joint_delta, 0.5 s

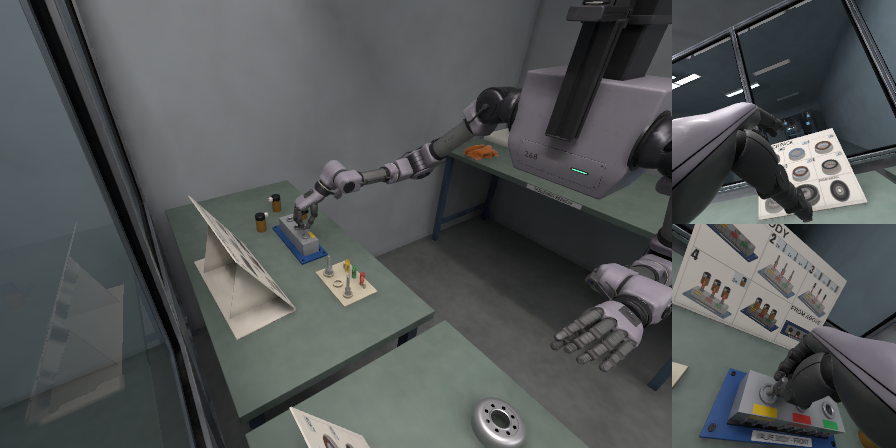R joints 4 42 88 32 -52 18, 519 -552 116, 9 1 -100, 96 -26 9, 1, tips 15 39 124, 21 54 125, 5 54 125, -12 43 55, -28 40 51. L joints -31 6 138 0 -17 24, 411 263 280, 78 -24 -58, -62 -22 -75, 96, tips 15 12 123, 26 -105 124, 5 -106 125, -16 -106 122, -40 -102 103. Torso joints 588. Base. Camera 960 384 786, -44 -72 -54, -85 52 0

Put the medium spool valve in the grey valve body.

R501495493498505496499t499512496i500495498m500494497r500499501l500500500 L500501500499500501500
